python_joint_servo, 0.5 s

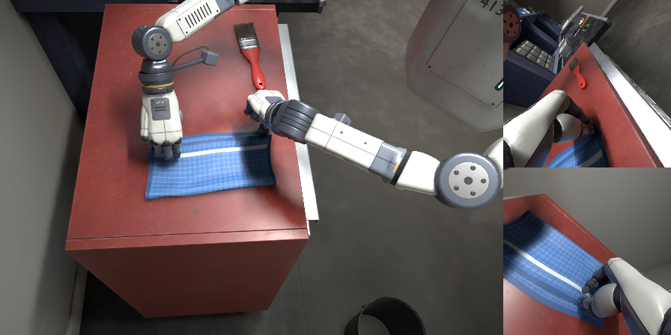R joints 20 61 -22 72 97 -64 -64, 435 -370 16, -1 1 -100, 66 75 0, 0, tips 15 36 124, 16 57 126, 6 44 75, -10 40 66, -21 39 60. L joints 57 -17 -91 62 89 -51 -66, 265 -274 16, 9 -20 -98, 65 75 -9, 0, tips 13 -42 126, 17 -51 125, 6 -45 63, -10 -43 56, -22 -42 51. Torso joints 745. Camera 684 1 721, -40 -28 -87, -66 75 6
right.servo_j([0.353, 1.061, -0.378, 1.253, 1.697, -1.117, -1.125])
right.gripper.move(0.000)
right.move_thumb(0.015, 0.036, 0.124)
right.move_index(0.016, 0.057, 0.126)
right.move_middle(0.006, 0.044, 0.075)
right.move_ring(-0.010, 0.040, 0.066)
right.move_little(-0.021, 0.039, 0.060)
left.servo_j([0.995, -0.302, -1.580, 1.083, 1.561, -0.889, -1.155])
left.gripper.move(0.000)
left.move_thumb(0.013, -0.042, 0.126)
left.move_index(0.017, -0.051, 0.125)
left.move_middle(0.006, -0.045, 0.063)
left.move_ring(-0.010, -0.043, 0.056)
left.move_little(-0.022, -0.042, 0.051)
torso.move(0.745)

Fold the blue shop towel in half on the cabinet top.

right.servo_j([0.412, 1.027, -0.393, 1.174, 1.683, -1.149, -1.164])
right.move_index(0.015, 0.057, 0.126)
left.servo_j([0.989, -0.306, -1.580, 1.070, 1.563, -0.888, -1.166])
left.move_thumb(0.016, -0.062, 0.119)
left.move_index(0.020, -0.033, 0.118)
left.move_little(-0.021, -0.042, 0.051)
